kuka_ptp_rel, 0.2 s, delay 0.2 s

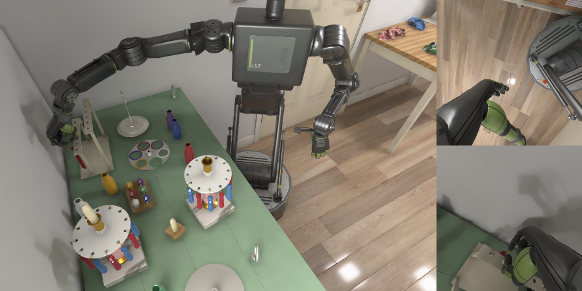R joints 58 77 -59 51 69 -64 37, 415 -730 910, -10 16 -98, 48 -86 -19, 4, tips 18 33 106, 18 59 108, 7 45 63, -11 42 56, -22 41 51. L joints -32 31 -13 126 16 -103 33, 84 267 698, -78 7 -62, -62 -20 76, 96, tips 15 12 123, 21 -106 124, 4 -106 125, -13 -107 122, -28 -104 102. Torso joints 427. Base. Camera 1026 -65 1630, -68 -10 -73, -13 99 -1

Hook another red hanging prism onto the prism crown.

R: PTP_REL {A1 3.15, A2 -0.23, A3 0.89, A4 -0.65, A5 -1.74, A6 -2.97, A7 -1.42}
R: GRIP(0.0)
